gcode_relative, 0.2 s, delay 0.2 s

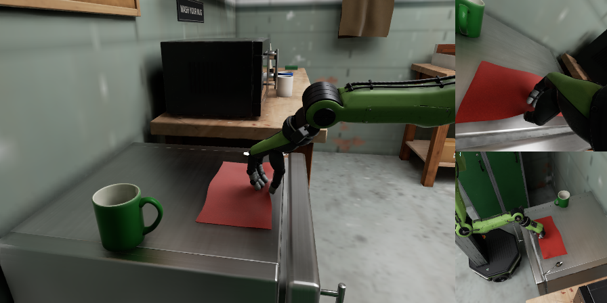R 423 -323 28, 0 0 -100, 89 -46 0, 18, tips 15 30 124, 21 63 125, 4 64 126, -13 64 122. Camera 389 282 354, 18 -91 -37, -98 -19 -2

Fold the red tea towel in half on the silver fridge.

G91 G1 X0.2 Y0.7 Z-3.3 A-0.1 B0.0 C0.4 S18.2
